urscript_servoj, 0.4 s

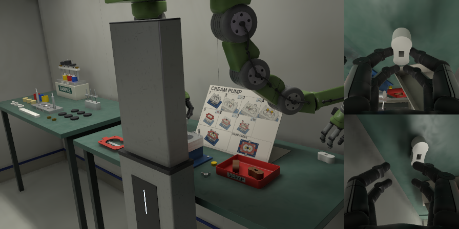R joints 28 19 21 56 158 125 -54, 545 -341 924, 9 36 -93, -97 25 0, 40, tips 18 -28 147, 18 28 147, -18 28 147, -18 -28 147. L joints 36 -4 62 33 139 140 -109, 417 377 932, -13 -35 -93, 93 -36 0, 23, tips 19 19 147, 18 -20 146, -18 -10 144, -18 11 144. Torso joints 841. Base. Camera -787 -845 1465, 65 71 -29, 72 -69 -7
servoj([0.4915, 0.3252, 0.3745, 0.9772, 2.7544, 2.1891, -0.9496]) # right
rq_move(174) # right
set_thumb([0.018, -0.028, 0.147]) # right
set_index([0.018, 0.028, 0.147]) # right
set_middle([-0.018, 0.028, 0.147]) # right
set_ring([-0.018, -0.028, 0.147]) # right
servoj([0.6310, -0.0715, 1.0757, 0.5756, 2.4286, 2.4363, -1.8968]) # left
rq_move(209) # left
set_thumb([0.019, 0.019, 0.147]) # left
set_index([0.018, -0.020, 0.146]) # left
set_middle([-0.018, -0.010, 0.144]) # left
set_ring([-0.018, 0.011, 0.144]) # left
set_torso([0.841])
set_base([0.000, 0.000, 0.0000])

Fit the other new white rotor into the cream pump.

rq_move(173) # right
servoj([0.6312, -0.0722, 1.0766, 0.5761, 2.4282, 2.4366, -1.8972]) # left
rq_move(240) # left
set_thumb([0.019, 0.012, 0.144]) # left
set_index([0.019, -0.011, 0.143]) # left
set_middle([-0.018, -0.011, 0.144]) # left
set_base([0.014, -0.006, -0.0011])
